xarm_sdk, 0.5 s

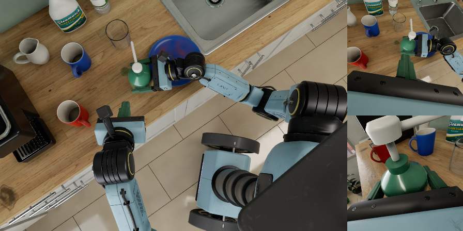R 495 -313 993, 92 25 -30, 26 -97 0, 82. L 465 -178 1170, 17 -72 -68, -97 -22 -1, 0. Camera 310 -57 1864, 4 -17 -98, -98 -18 -1
right.set_servo_cartesian([495.1, -313.3, 992.9, -179.1, -72.4, 14.3])
right.set_gripper_position(636)
left.set_servo_cartesian([465.3, -178.0, 1169.5, -179.4, -47.5, -77.5])
left.set_gripper_position(0)

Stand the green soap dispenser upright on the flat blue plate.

right.set_servo_cartesian([416.7, -400.3, 991.1, -179.0, -72.3, 3.3])
right.set_gripper_position(541)
left.set_servo_cartesian([464.8, -177.7, 1169.7, -179.3, -47.5, -77.5])
